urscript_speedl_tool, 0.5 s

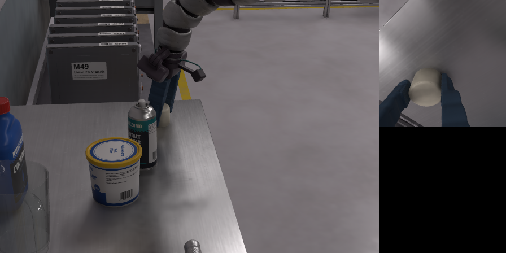R -85 721 1462, -22 97 9, -37 0 -93, 64. Camera 744, 1 45 89, 100 -1 0

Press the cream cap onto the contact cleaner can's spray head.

speedl(in_tool([-0.004, 0.001, -0.015, 0.00, 0.00, 0.00]), a=5)
rq_move(157)
